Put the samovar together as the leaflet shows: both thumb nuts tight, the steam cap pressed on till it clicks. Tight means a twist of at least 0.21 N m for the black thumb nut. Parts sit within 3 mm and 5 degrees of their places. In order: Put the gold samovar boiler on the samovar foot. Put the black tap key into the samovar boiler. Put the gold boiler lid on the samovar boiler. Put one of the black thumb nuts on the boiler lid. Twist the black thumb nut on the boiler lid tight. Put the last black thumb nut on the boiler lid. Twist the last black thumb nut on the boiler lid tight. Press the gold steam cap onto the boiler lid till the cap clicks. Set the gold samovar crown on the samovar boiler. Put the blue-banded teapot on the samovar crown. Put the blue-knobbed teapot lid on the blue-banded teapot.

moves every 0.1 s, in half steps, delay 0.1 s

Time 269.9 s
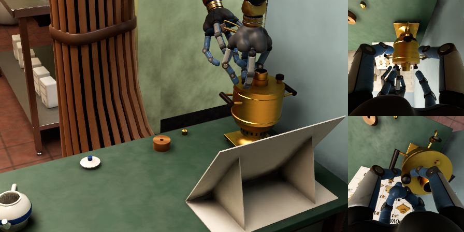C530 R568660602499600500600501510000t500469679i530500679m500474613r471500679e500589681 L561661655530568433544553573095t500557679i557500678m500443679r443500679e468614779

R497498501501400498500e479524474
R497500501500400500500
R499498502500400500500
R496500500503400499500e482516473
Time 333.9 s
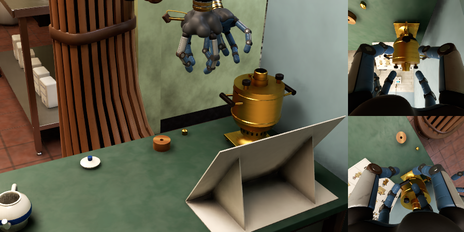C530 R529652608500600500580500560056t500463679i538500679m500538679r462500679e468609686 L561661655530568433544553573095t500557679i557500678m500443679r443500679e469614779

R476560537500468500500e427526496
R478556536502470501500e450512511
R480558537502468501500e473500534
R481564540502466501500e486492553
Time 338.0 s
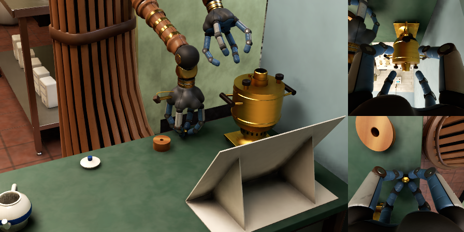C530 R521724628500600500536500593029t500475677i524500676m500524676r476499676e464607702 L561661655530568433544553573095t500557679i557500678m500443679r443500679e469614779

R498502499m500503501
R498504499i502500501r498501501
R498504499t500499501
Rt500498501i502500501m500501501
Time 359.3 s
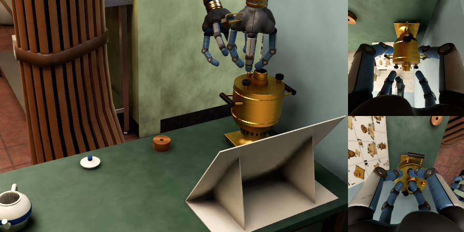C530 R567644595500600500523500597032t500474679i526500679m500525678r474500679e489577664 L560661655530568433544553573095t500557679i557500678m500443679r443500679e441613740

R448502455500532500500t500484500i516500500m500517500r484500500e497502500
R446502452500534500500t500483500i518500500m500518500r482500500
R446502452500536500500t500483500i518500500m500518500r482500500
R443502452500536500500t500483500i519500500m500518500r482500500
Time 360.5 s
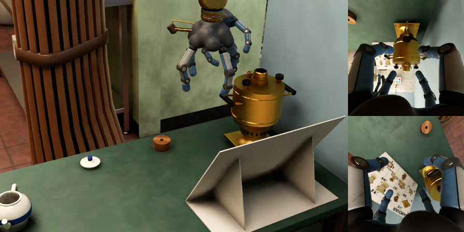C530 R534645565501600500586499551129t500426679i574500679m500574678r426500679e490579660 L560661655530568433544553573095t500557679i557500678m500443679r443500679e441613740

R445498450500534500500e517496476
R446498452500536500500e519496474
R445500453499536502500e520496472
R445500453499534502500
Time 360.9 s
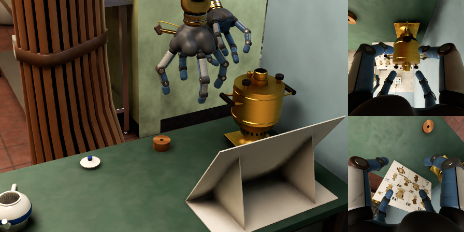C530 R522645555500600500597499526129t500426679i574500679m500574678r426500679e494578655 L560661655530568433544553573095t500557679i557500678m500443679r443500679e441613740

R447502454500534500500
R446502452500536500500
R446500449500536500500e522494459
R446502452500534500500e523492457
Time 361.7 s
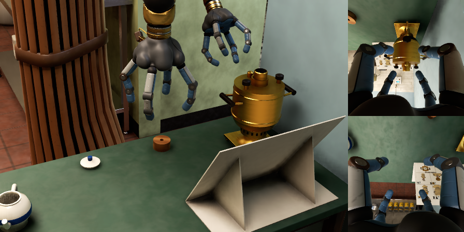C530 R499647533500600500596500472129t500426679i574500679m500574678r426500679e502576638 L560661655530568433544552573095t500557679i557500678m500443679r443500679e441613740

R446518452500534500500
R446520452498536499500e512496445
R447520450497536500500e512496442
R447518450499534502500e509498440
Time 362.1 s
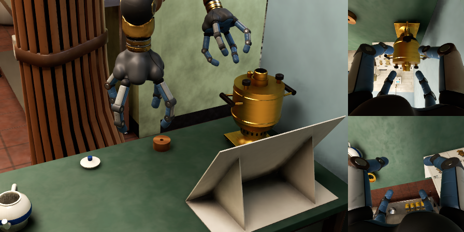C530 R488652522501600501585500447129t500426679i574500679m500574678r426500679e505576626 L560661655530568433544552573095t500557679i557500678m500443679r443500679e441613740

R447518450500534500500
R447516450498536499500
R447516450497536500500
R447516450499534502500
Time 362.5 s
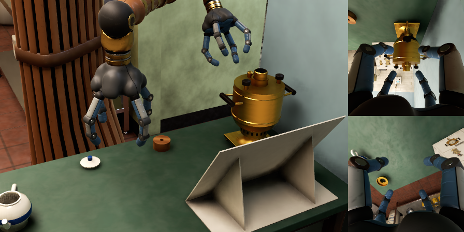C530 R476656511500600501567500426129t500426679i574500679m500574678r426500679e506576612 L560661655530568433544552573095t500557679i557500678m500443679r443500679e441613740

R446516452500534500500e496494430
R445516450498536499500e496492430
R446518452497536500500e492494433
R448518453499534502500
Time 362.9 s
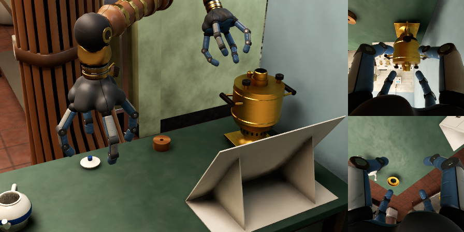C530 R464660500500600501545500411129t500426679i574500679m500574678r426500679e504575596 L560661655530568433544552573095t500557679i557500678m500443679r443500679e441613740

R451516452500534500500
R451518452498536499500
R451518452497536500500
R451518452497534500500e479492436
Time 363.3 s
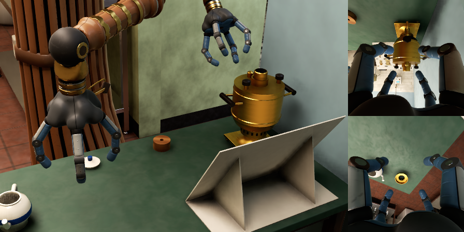C530 R454665489501600501519501402129t500426679i574500679m500574678r426500679e501574581 L560661655530568433544552573095t500557679i557500678m500443679r443500679e441613740

R449518454497534500500
R447520454499536502500
R447518454500536500500
R448518456498534499500
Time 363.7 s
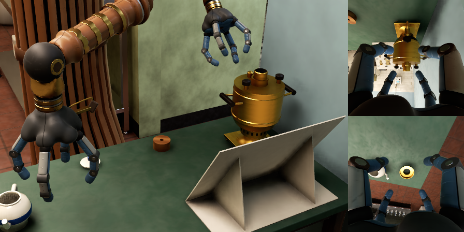C530 R442669478500600501491501400129t500426679i574500679m500574678r426500679e494573566 L560661655530568433544552573095t500557679i557500678m500443679r443500679e441613740

R453518456497534500500e466490444
R460528464497528500500
R467538471497522500500
R477546484497512500500
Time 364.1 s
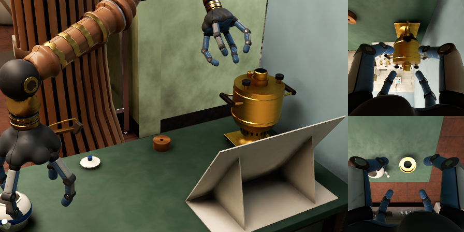C530 R432676469500600501468501405129t500426679i574500679m500575678r426500679e486572553 L560661654530568433544552573095t500557679i557500678m500443679r443500679e441613740

R490542493
R497524500
hold
hold
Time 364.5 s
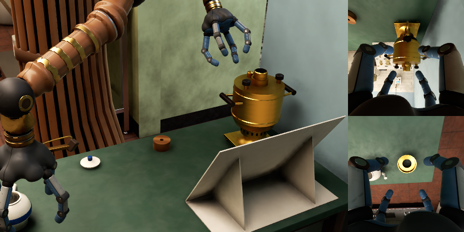C530 R430683467500600500465501406129t500426679i574500679m500575678r426500679e480575550 L560661654530568433544552573095t500557679i557500678m500443679r443500679e441613740

hold
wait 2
R500498503
R502498504
hold
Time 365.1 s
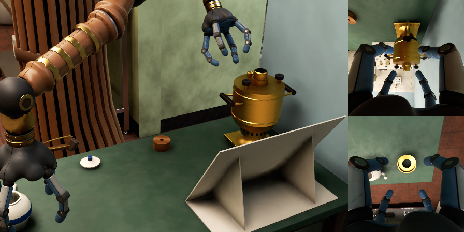C530 R430683467500600500465500406129t500426679i574500679m500575678r426500679e480575550 L560661654530568433544552573095t500557679i557500678m500443679r443500679e441613740

hold
hold
R499512502t500504500i495500500m500495500r505500500
R498530499t500507500i490500500m500490500r510500500e486506492
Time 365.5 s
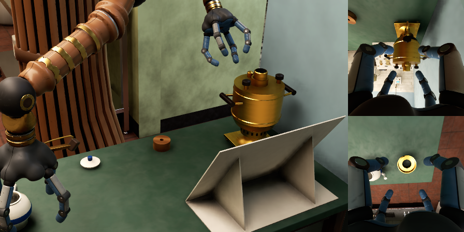C530 R430683467500600500465500406129t500426679i574500679m500574678r426500679e480575551 L560661654530568433544552573095t500557679i557500678m500443679r443500679e441613740

R498546499t500502500i499500500m500498500r502500500
R498558496500500500500t500505500i493500499m500493500r507500500
R498564499t500499500i502500500m500502500r498500500
R498562499t500499500
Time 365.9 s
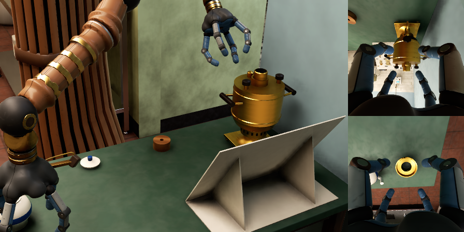C530 R430695466500600501465501406115t500432679i567500679m500567678r433500679e475578549 L560661654530568433544552573095t500557679i557500678m500443679r443500679e441613740

R499550502t500498500i503500500e470516491
R498534503
R498516503
R499504504
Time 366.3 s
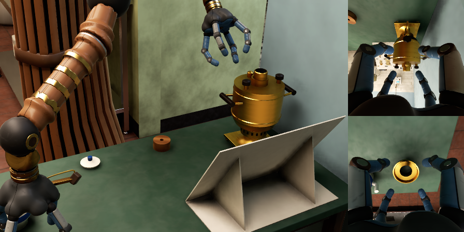C530 R430706466500600501465501406120t500430679i570500679m500570678r430500679e468582547 L560661654530568433544552573095t500557679i557500678m500443679r443500679e441613740

hold
hold
R499512502t500503500i497500500m500497500r503500500
R499526502t500505500i495500500m500495500r505500500
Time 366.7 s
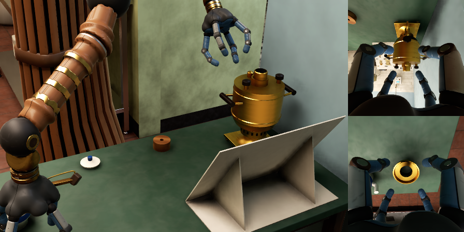C530 R430706466500600500465500406120t500430679i570500679m500570678r430500679e468583548 L560661655530568433544552573095t500557679i557500678m500443679r443500679e441613740

R499532502t500505500i495500500
R499532502t500504500i495500500m500495500r505500500
R498532503t500507499i490500499m500491499r510500499
R498526503t500502500i498500500m500499500r502500500
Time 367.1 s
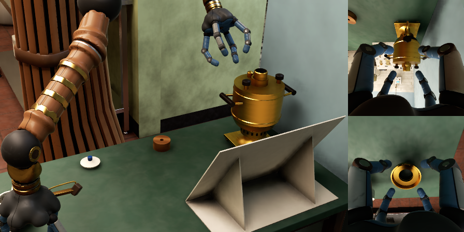C530 R430714466500600501465501406108t500436679i564500679m500564678r436500679e462585546 L560661654530568433544552573095t500557679i557500678m500443679r443500679e441613740

R499514502m500500501
R499504502
Rt500499500
hold
Rt500503500i497500500m500497500r503500500
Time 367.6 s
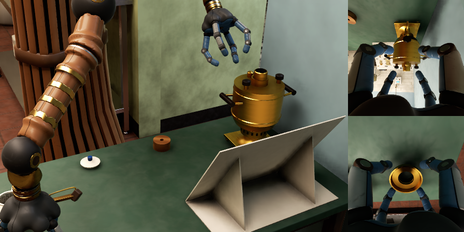C530 R430717465500600500465500406105t500438679i562500679m500562679r438500679e459587546 L560661654530568433544552573095t500557679i557500678m500443679r443500679e441613740

Rt500505500i495500500m500495500r505500500
Rt500505500m500495500
Rt500505500i495500500m500494500r505500500
Rt500505500i495500500m500494500r505500500
Rt500505500i495500500m500494500r505500500
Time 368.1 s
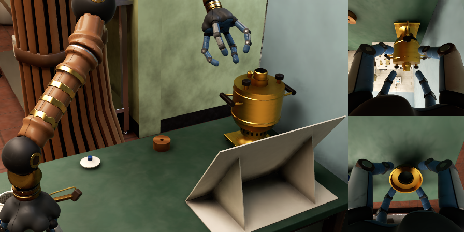C530 R430717465500600500465500406094t500443679i557500679m500557679r443500679e459587546 L560661654530568433544552573095t500557679i557500678m500443679r443500679e441613740

Rt500505500i495500500m500494500r505500500
Rt500499500i495500500m500499499r500499500
Rt500504499i495500499m500493498r505500499
Rt500510497i487500496m500485495r514500496
Rt500516495i479500493m500477493r523500493
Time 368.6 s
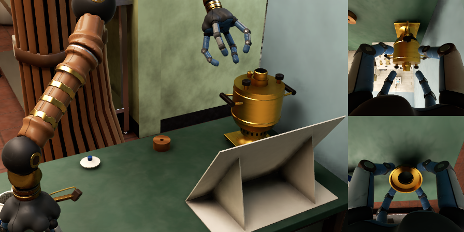C530 R430717465500600500465500406086t500447679i552500679m500553679r446500679e459587546 L560661654530568433544552573095t500557679i557500678m500443679r443500679e441613740

Rt500516495i478500493m500476493r523500493
hold
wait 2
R499474502e519490501
R499450502e538482505
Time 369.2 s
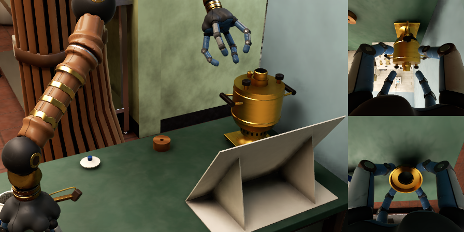C530 R430717465500600500465500406084t500448678i552499678m501552679r448500678e459587546 L560661654530568433544552573095t500557679i557500678m500443679r443500679e441613740

R502426504e552474510
R501410506e558470512
R501402506e556466511
R501400506e550466509
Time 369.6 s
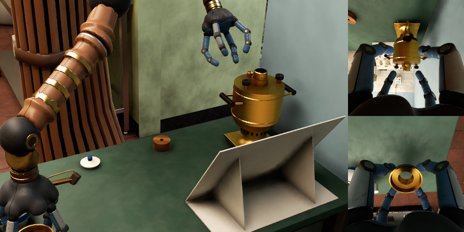C530 R430703466500600499465500406084t500448678i552499678m501552679r448500678e470582548 L560661654530568433544552573095t500557679i557500678m500443679r443500679e441613740

R509406511e549466513
R518416523502500501500e554468521
R538430540e561472539
R554442556e565476554
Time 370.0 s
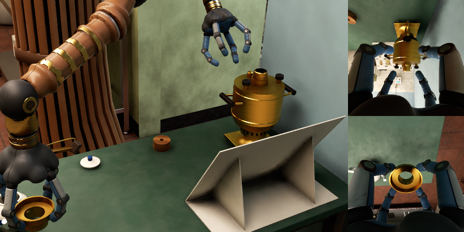C530 R432683468500600499465499406084t500448678i552499678m501552679r448500678e482575552 L560661654530568433544552573095t500557679i557500678m500443679r443500679e441613740

R562450561e563478563
R565454564e561476566
R564454565t500516495i479501493m498478493e557476568
R561456569e554472568
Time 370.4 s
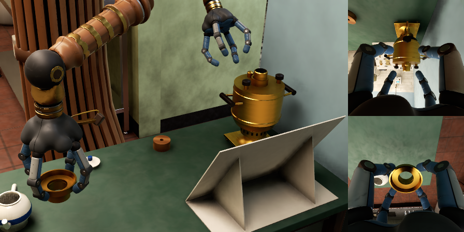C530 R445672480500600499465499406084t500448678i552499678m501552679r448500678e497570566 L560661655530568433544552573095t500557679i557500678m500443679r443500679e441613740

R560456568
R558456566
R559456565
R559456565e540462568
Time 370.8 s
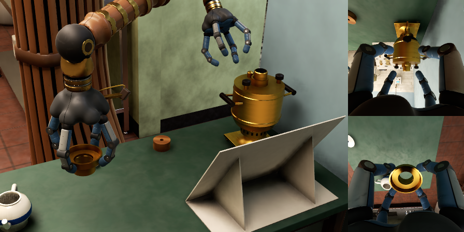C530 R458662494500600499465499406084t500448678i551500678m500552678r448500678e508564583 L560661655530568433544552573095t500557679i557500678m500443679r443500679e441613740

R559456565e537458568
R562456564e533458571
R562456564e529460573
R559456565e524460574
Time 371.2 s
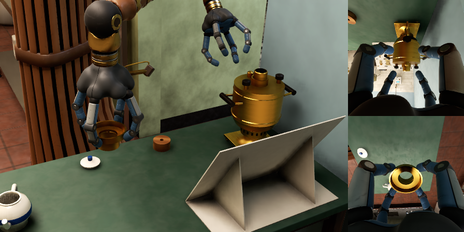C530 R472653508500600499465499406084t500448678i551500678m500552678r448500678e517555599 L560661655530568433544552573095t500557679i557500678m500443679r443500679e441613740

R559456565e521456574
R562458564e517454576
R563462563e512456575
R563466563
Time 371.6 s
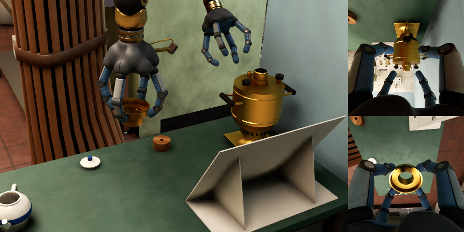C530 R486644522500600499465499406084t500448678i551500678m500552678r448500678e521546617 L560661655530568433544552573095t500557679i557500678m500443679r443500679e441613740

R565478564
R568490563
R567496565e495468568
R566496569
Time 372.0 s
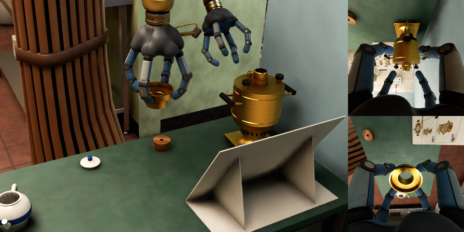C530 R501639536500600499465499406084t500448678i551500678m500552678r448500678e522539634 L560661655530568433544552573095t500557679i557500678m500443679r443500679e441613740

R568496571501500498500
R569496569
R567496568
R567494568e485472551
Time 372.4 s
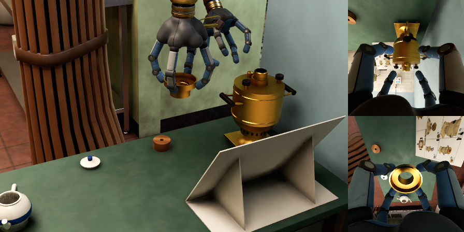C530 R517638552500600500465500406084t500448678i551500678m500552678r448500678e519533650 L560661655530568433544552573095t500557679i557500678m500443679r443500679e441613740

R565494567e486470547
R568494563
R567494565
R565494567
